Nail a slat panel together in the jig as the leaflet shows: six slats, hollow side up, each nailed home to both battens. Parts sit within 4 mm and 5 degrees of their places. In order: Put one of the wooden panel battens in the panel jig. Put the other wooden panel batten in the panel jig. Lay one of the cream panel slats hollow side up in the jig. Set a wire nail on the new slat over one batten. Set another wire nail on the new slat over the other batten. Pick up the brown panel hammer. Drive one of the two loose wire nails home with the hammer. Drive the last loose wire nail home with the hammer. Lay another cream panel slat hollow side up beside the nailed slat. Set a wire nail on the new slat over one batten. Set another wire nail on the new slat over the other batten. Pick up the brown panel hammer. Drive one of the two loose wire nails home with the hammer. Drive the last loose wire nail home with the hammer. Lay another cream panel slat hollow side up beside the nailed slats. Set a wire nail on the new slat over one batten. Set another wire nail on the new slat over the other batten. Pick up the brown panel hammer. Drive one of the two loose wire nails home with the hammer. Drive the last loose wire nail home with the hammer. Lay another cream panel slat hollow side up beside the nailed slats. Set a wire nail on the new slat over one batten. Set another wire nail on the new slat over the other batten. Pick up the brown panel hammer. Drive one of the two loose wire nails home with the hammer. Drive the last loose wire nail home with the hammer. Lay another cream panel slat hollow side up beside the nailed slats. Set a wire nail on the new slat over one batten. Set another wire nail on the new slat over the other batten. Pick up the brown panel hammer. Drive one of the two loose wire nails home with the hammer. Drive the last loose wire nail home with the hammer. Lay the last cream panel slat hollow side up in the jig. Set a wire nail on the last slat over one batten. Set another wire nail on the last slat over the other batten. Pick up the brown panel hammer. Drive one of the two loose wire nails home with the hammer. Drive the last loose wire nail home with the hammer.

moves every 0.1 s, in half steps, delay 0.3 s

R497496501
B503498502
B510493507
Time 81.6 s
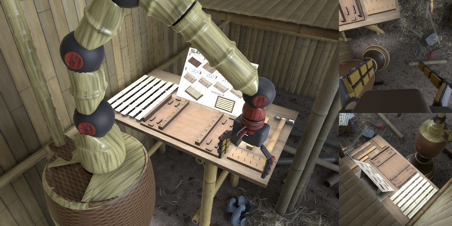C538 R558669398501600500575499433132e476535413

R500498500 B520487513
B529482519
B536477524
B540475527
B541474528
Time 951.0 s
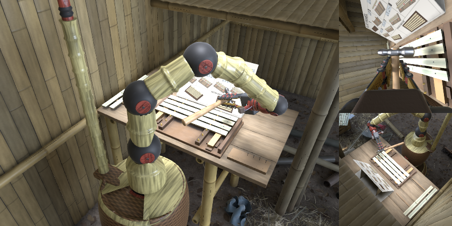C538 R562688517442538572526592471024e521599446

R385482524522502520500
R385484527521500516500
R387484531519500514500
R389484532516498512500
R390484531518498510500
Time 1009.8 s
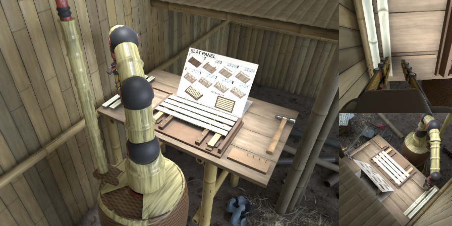C538 R430714582501600500583499445036e458601488

Re500536500
R501496499500500500500
hold
hold
hold
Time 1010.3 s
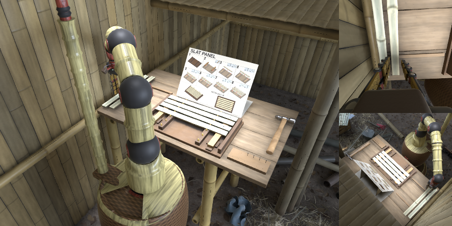C538 R425714584500600500583500444036e455604491

hold
hold
hold
Re500526497
hold
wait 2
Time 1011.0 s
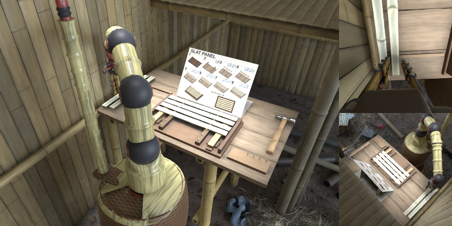C538 R425714584500600500583500445036e455604491

R509500511
R517502526
R531508546
R542512561
R550516571
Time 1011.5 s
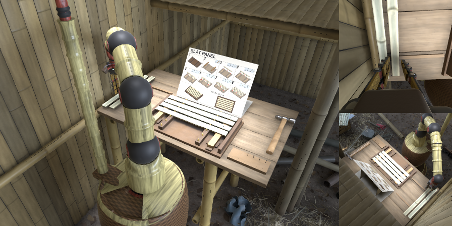C538 R426714585500600500583500444036e455605491

R548516572
R544518562
R537520552
R526522537
R517518523
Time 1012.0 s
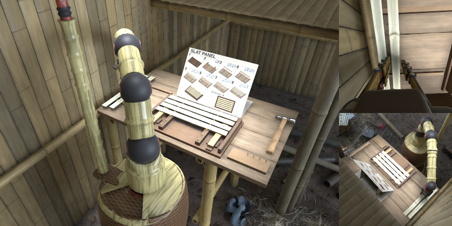C538 R437719603500600499583499444036e458613504

R509510508
R503498500
hold
hold
hold
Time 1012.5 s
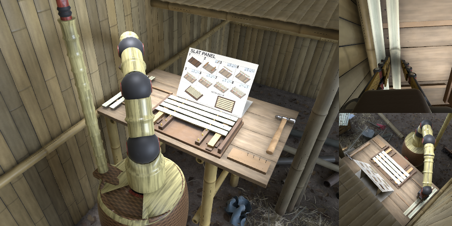C538 R443724611500600499583499444036e460620512

hold
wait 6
R501502496
R500508494
R500512494500498500500
R500512497
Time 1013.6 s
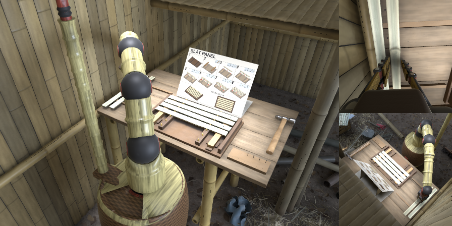C538 R443724611500600500583500444036e460620512

hold
hold
hold
R501496496501500501464
Re500522506
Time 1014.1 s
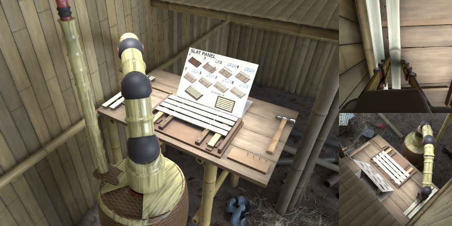C538 R442727610500600500584499445036e459621513

Re498526506
hold
hold
hold
hold
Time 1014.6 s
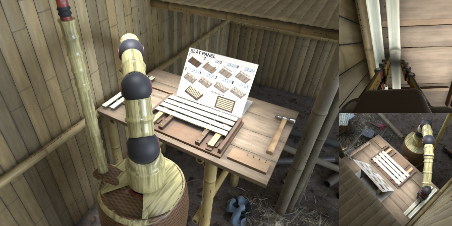C538 R442727610500600500584500445032e460622512

hold
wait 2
R500476497
R497458492
R484446470500502500500
R469448441499506499500
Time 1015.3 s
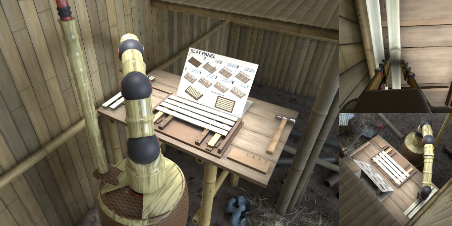C538 R442727610500600500584500445031e460622512

R458450420500506500500
R459452410500508500500
R476460407497512500500
R503466409497518500500
R542478419497526500500
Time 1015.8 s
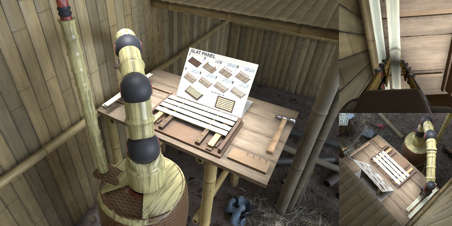C538 R437716600500600501582500443031e458612502

R574488432497534500500
R591494439497536500500
R597498441499536499500
R598498440499536499500
R597496439499536499500
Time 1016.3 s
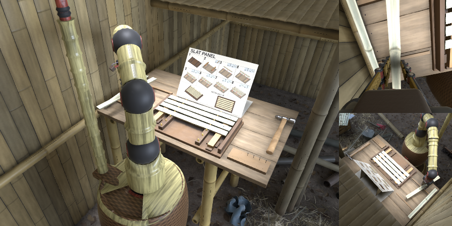C538 R441709578500600501569501428031e463600483

R597494442499536499500
R597496442499536499500
R597498442499536499500
R595498440500536497500
R590496441498536496500
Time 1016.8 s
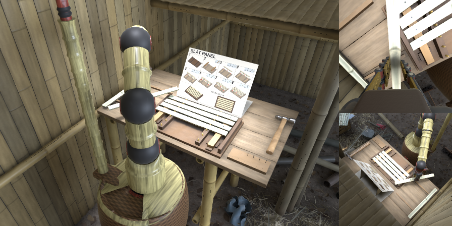C538 R464709565499600500545501411031e472594468

R584496441497536497500
R576496444499536499500
R569498446499538499500
R566496446500538497500
R565496445499538499500
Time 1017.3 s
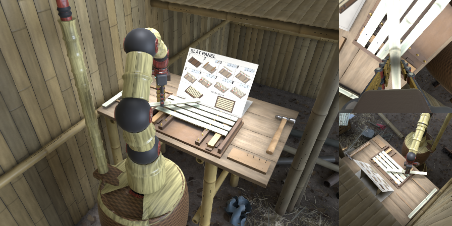C538 R490709549499600500511500401031e477591456

R565496445499538499500
R563498446499538499500
R560500447499538499500
R553500446499536499500
R538508445497534497500
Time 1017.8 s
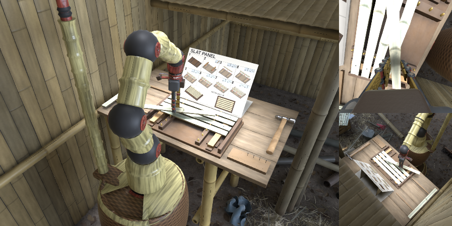C538 R505709536499600501480500402031e478590447

R524518446497530497500
R512526462499520499500
R504526480
R501516493
Re494524489
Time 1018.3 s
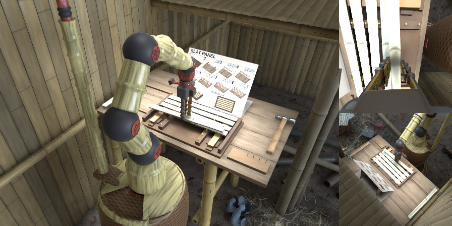C538 R518712521500600500448500415031e478589441

hold
hold
hold
hold
hold
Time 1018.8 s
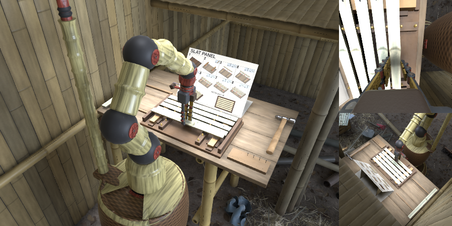C538 R519716519500600499445499417031e477591441

hold
R501504499
R501512499
R501516499
R500512497
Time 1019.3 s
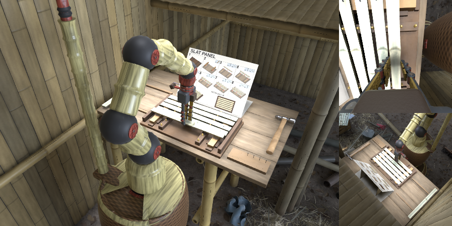C538 R519716519500600500445499417031e477591441

R500506497501500499500
R499504499
hold
Re500516503
hold
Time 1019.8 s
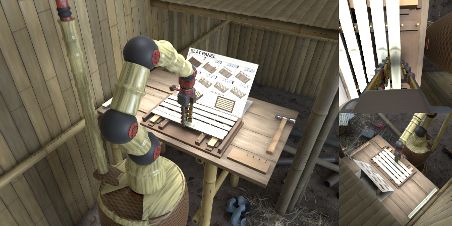C538 R519719519500600500445500416031e478592442

hold
R500504500500500500514
R500502500500500500506
Re502510504
hold
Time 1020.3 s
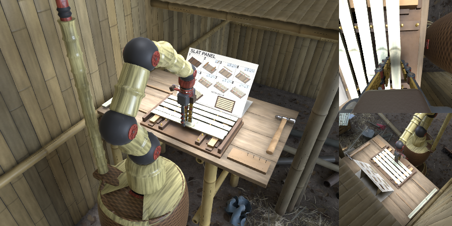C538 R519719519500600500445500416031e478593441

hold
hold
hold
hold
hold
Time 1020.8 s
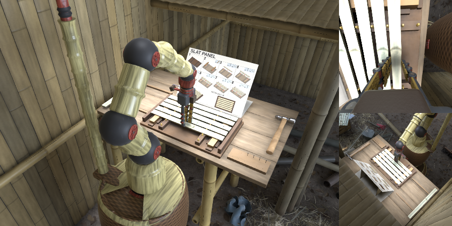C538 R519719519501600500445501417037e478593441

hold
R502482494
R509462490499496501474
R527460481503484500500
R544474472506472500500
R556488464507464501500
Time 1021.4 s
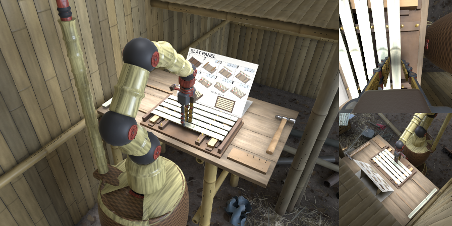C538 R519718519501600500445500416037e477593441

R563496462507462498500
R564498463507462498500
R563498462505462497500
R564498461507462495500
R564500461508462497500
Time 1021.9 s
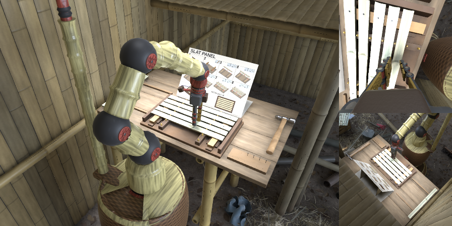C538 R532712511500600506470505405022e476591436

R564498461507462498500
R564498461505462497500
R563498462507462495500
R561498461508460497500
R564498461507460498500
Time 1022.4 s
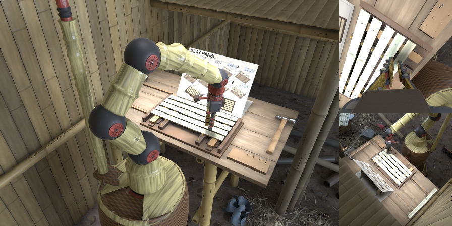C538 R550712501498599512505512401012e479592437

R564498461505462497500
R563498462505462497500
R563498462507462495500
R563498462508462497500
R563498462507462498500
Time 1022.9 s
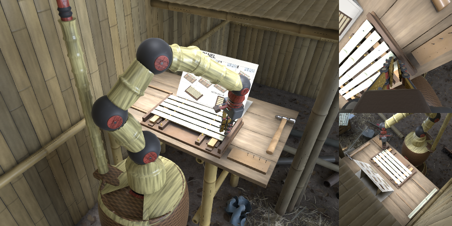C538 R567713491494598517539518410012e487593440

R563498462505462497500
R560500462507462495500
R554500463508462497500
R547504462507466498500
R523524459503478497500
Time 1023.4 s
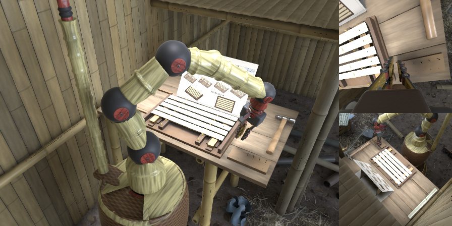C538 R584713481489597521568523430012e501596442

R497540458500490497500
R484540467
R486530480
R491526492
R496520499
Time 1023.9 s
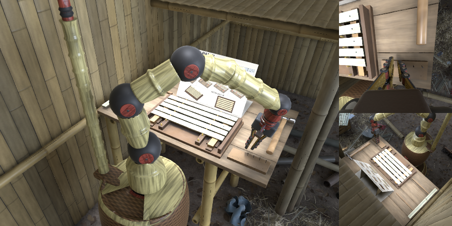C538 R591718472485596522581525447012e512600440

R499510499
hold
hold
hold
Re496520499
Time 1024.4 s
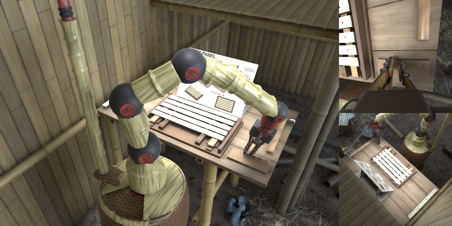C538 R590725469485597521581524447012e513601440

Re496520499
R497496500
hold
hold
hold
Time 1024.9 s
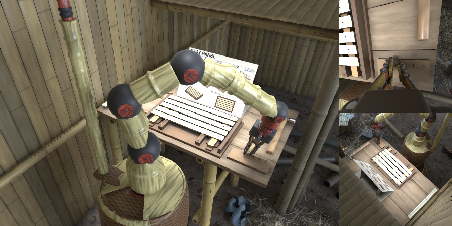C538 R590725469485597521581524447012e512603440

hold
R496498502
hold
hold
R497496500
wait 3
R499496499500500500489
hold
